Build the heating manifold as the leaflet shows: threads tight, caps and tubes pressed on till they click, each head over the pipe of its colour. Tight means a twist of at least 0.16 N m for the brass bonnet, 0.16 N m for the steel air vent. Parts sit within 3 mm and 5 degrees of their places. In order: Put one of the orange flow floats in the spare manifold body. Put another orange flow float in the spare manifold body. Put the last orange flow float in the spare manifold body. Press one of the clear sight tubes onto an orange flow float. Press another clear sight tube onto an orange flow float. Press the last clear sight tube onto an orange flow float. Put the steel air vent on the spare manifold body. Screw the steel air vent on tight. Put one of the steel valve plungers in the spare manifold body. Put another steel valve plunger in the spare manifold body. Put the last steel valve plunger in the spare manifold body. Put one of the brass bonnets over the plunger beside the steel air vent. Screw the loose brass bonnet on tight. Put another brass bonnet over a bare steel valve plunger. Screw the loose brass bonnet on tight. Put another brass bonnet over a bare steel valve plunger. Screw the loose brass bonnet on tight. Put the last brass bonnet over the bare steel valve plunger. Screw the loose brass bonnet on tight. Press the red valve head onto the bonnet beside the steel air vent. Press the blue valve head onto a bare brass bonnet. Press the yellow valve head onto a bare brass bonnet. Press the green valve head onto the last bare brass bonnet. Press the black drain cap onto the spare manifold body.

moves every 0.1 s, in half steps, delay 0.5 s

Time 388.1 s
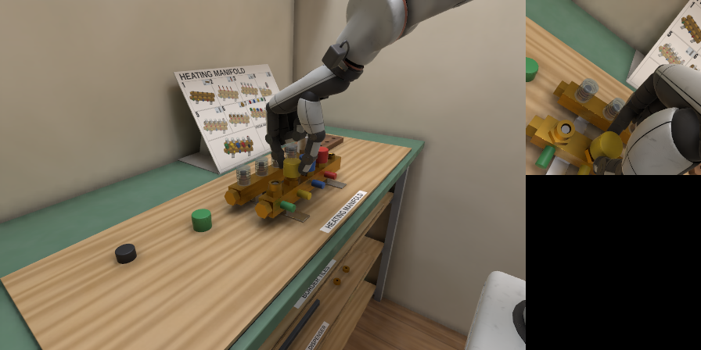C524 R515553386500600500423499564015t522541676i521591678m509563589r485560580l469560573e624465309

R501512501
R501512501
hold
R500500500
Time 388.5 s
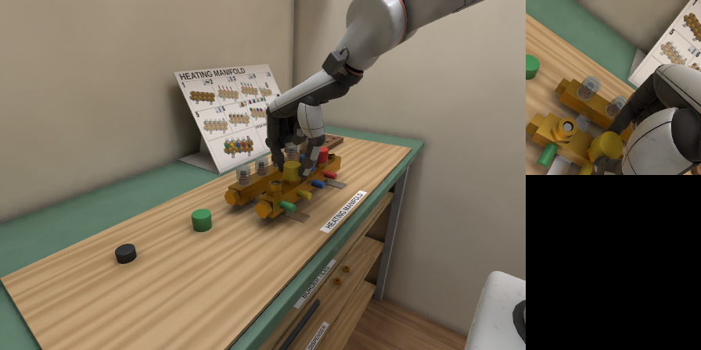C524 R515555386499600500423499564015t522541676i521591678m509563589r485560580l469560573e624465309

hold
hold
hold
hold
hold
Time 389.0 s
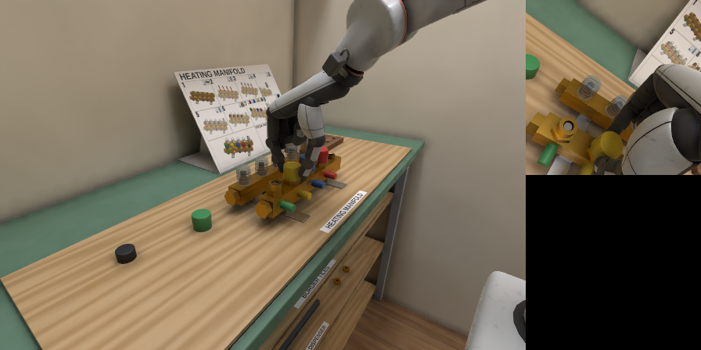C524 R515555386499600500423499564015t522541676i521591677m509563589r485560580l469560573e624465309

R500500500500498500500t501513497i502488497
Rt500501500i500499500
Rt500499500i500501500
R500498500t500499500i500501500
R500494500t500498500i500502500
R500488500t500498500i500502500
R499474499t500494500i500506500m500500503r500498503l500499502
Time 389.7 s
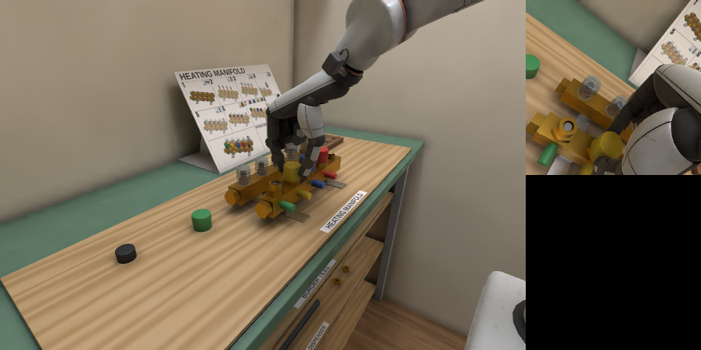C524 R515555386500600500423500564015t522541676i521591678m509563589r485560580l469560573e624465309

R493462496t500498500i500503500r500498506l500500504
R464460484t500494500i500507500m500497510l500498505
R432466469m500498511l501497508
R413482463m500499510r500499507l502496505
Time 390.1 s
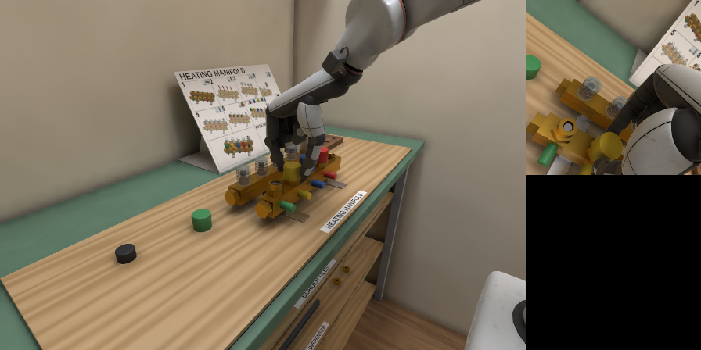C524 R515554386500600500423500563019t521538676i521594678m509563589r485560580l469560573e624465309

R412498464m500500504r500499507l501499503
R411508461m500500503r500499506l501500503
R407510457m500501503
R411520458
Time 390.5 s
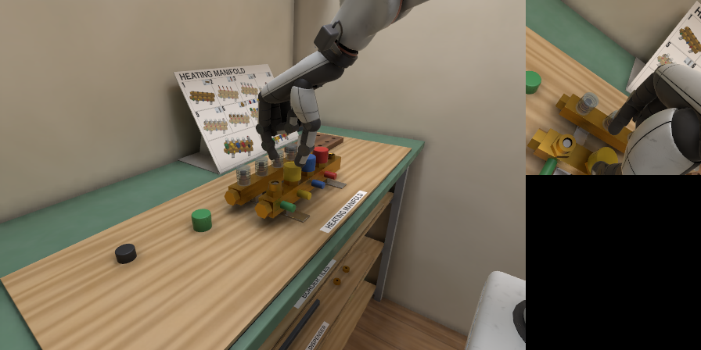C524 R509546383499600500423499563026t521533676i521600678m509561596r486558586l468558577e624465310

R418534462
R437550471
R456558480l500499501
R480546490
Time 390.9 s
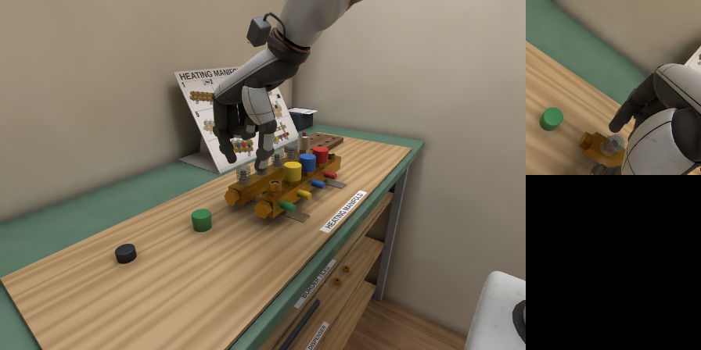C524 R489546375501600500423500563030t521531676i521603678m509561603r486557593l470556583e613464318

R494532495
R503514500
hold
hold
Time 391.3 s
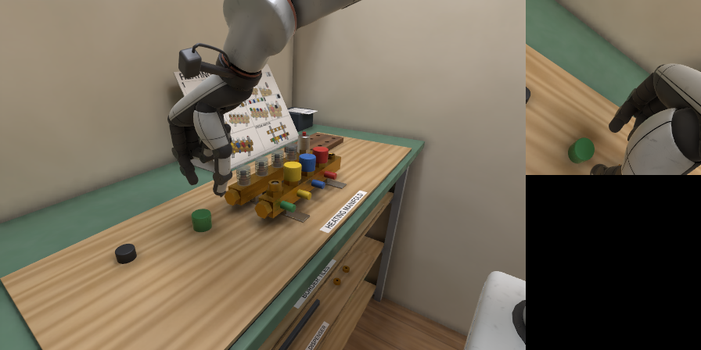C524 R473555367501600500423501563031t521530676i521603678m509562605r486557593l470556584e598465322

hold
hold
hold
hold
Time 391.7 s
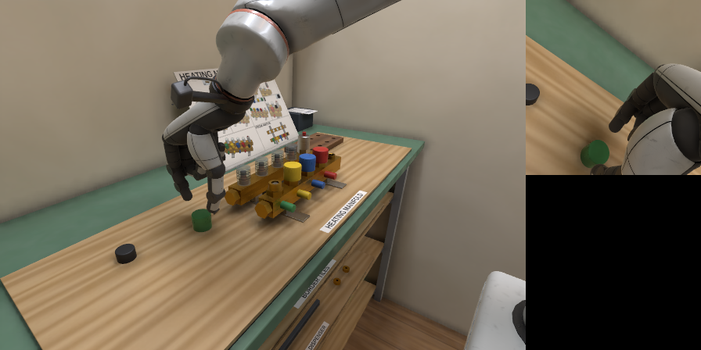C524 R471561366500600500423500563031t521530676i521603678m509562605r486557593l469555585e594466323

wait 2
R501516501
R503536503
R504544501
R503538500
R503524500
R501510501
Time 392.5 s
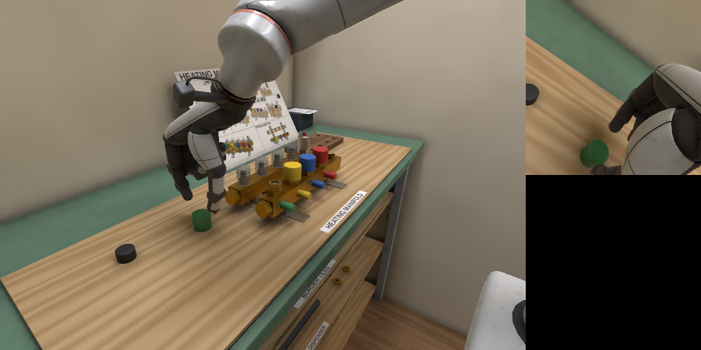C524 R471561366500600500423500563031t521530676i521603678m509562605r486557593l469555585e595466323

R501502501
hold
hold
hold
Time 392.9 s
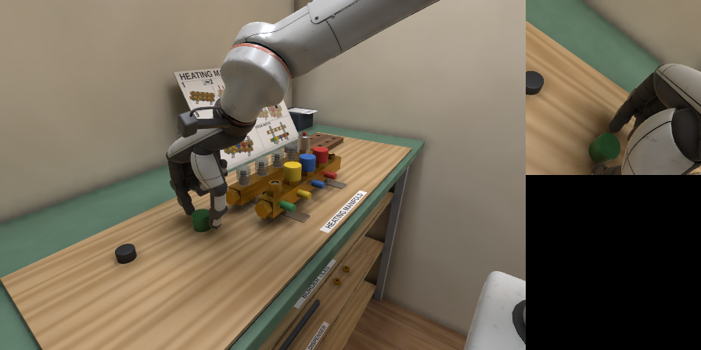C524 R471570367500600500423500563031t521530676i521603678m509562605r486557593l469555585e592466324

Rt500505500i500495500
Rt500511500i500489500
Rt500511500i500488500
Rt500510500i500488500
Rt500499500i500498500
Rt501508498i502491497m500500498r500501498l501501498
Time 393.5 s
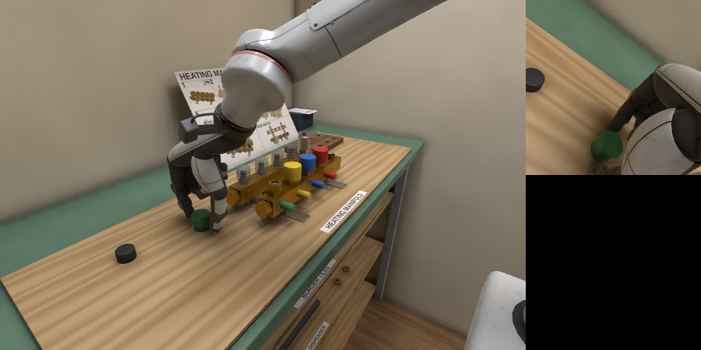C524 R471571367500600500423500563031t521530676i521603678m509562605r486557593l469555585e591467324

Rt502517495i503483494m500499495r500500496l501501496
Rt502523493i503479493r500500496l502501496
R503488500m500500495r500500496l501501496
R501468501t502523493i503478493m500500495r500500496l501501496
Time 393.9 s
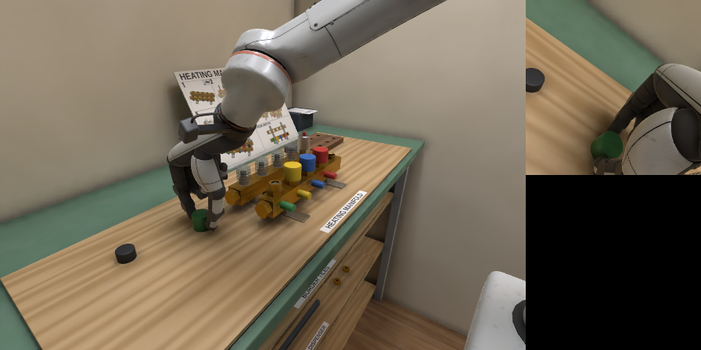C524 R471571367500600500423500563016t521540677i521593679m509562605r486557593l469555585e591467324

R506442502r500501496
R517420505500498500500m500500496r500501496l500501497
R539414508m500500496r500501496l500501497
R564424512
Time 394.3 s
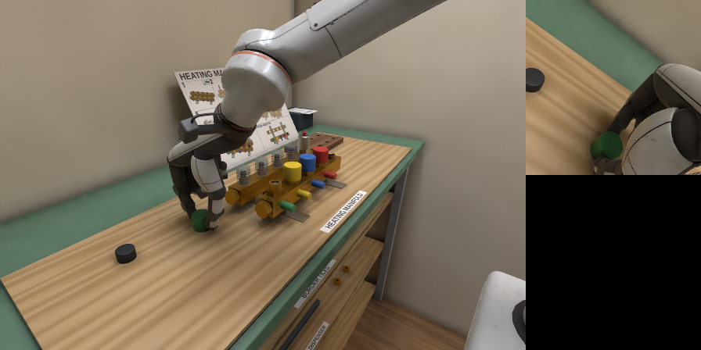C524 R471571367500600500423500563014t521540676i522591678m509561601r486557590l470556581e591467324

R586448515499498499500m500500496r500501496l500501497
R602472518
R603490520500498497500m499501497r499502498l500501498
R596498521
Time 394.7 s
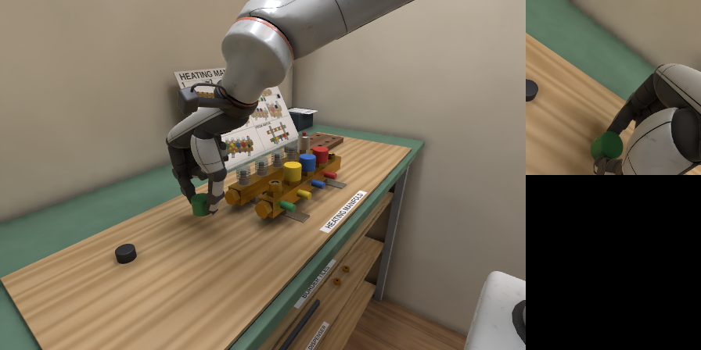C524 R472560367499600500422499563014t521541676i522591678m510561596r486557585l470557577e596465322

R575504518m500502499r499502499
R549510511
R524510506500500497500
hold
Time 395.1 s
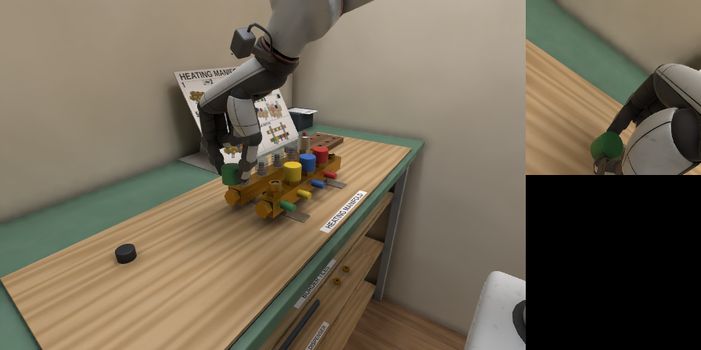C524 R489548370499600500422499562014t521541676i522591678m510562591r486558581l469559573e613464317

hold
R501500501
hold
R501500501
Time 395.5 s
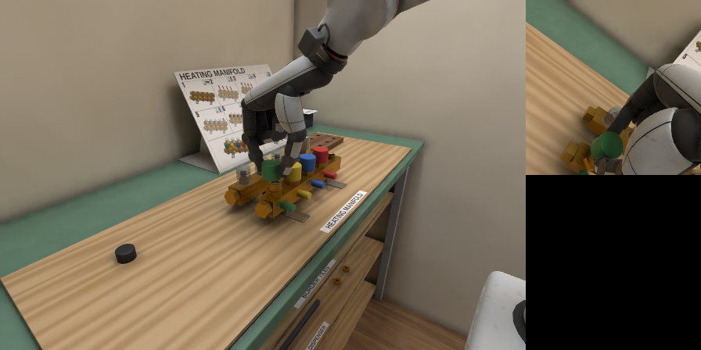C524 R505549373499600500421499562015t521541676i522591677m509563589r485560580l469559573e625465311

R500502503
R500506503
R500508503
R501510501
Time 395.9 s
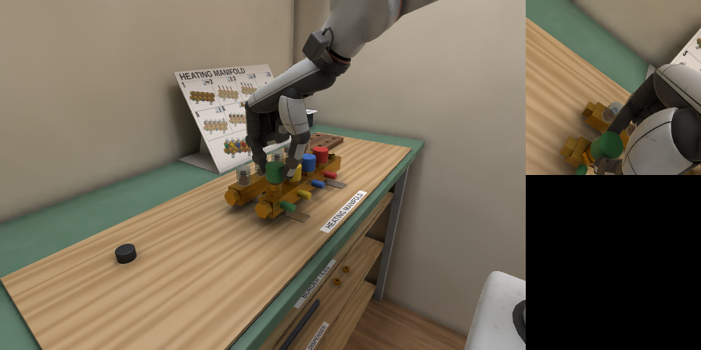C524 R506549374500600500421500561015t521541676i522591677m510564589r485560580l469559573e625465311

R501508501
R503508500
R503508500
R501508501
